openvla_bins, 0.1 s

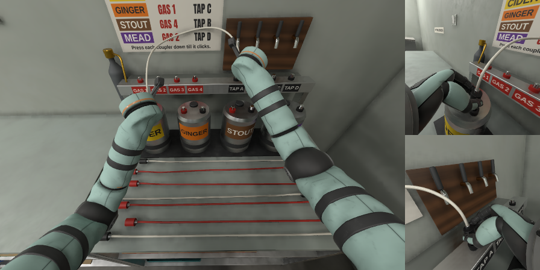R 140 -259 583, -38 -17 91, 89 -36 30, 15, tips 13 26 104, 16 53 105, 3 54 105. L -182 -116 522, 25 -15 96, 94 27 -20, 16, tips 13 -25 104, 16 -53 105, 4 -53 105. Base. Head 0 32. Camera 533, -1 -70 -71

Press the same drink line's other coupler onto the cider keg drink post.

128 128 128 128 128 128 0 128 128 128 128 128 128 128 128 128 128 128 128 128 128 128 1 128 128 128 128 128 128 128 128 128 128 128 128 128 128
